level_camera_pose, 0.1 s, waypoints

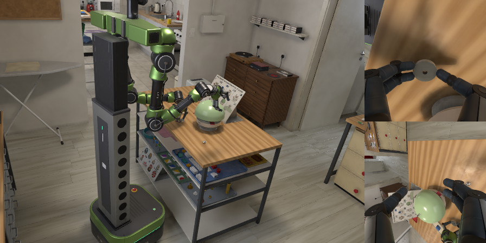R 336 763 1733, 54 78 32, -58 62 -53, 72, tips 0 -45 146, 12 44 147, -12 44 147. L 84 1063 2022, 1 100 -1, 56 0 83, 37, tips 0 28 130, 12 -26 130, -12 -26 131. Base. Camera 1093, 4 47 88, 100 -9 0
R584691683554578532442562447072t500500500i500500500m500500500 L521766756501600499556500583037t500500500i500500500m500500500 B500500500

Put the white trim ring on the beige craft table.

L521767755501600499555500583023t500497499i500502499m500502499
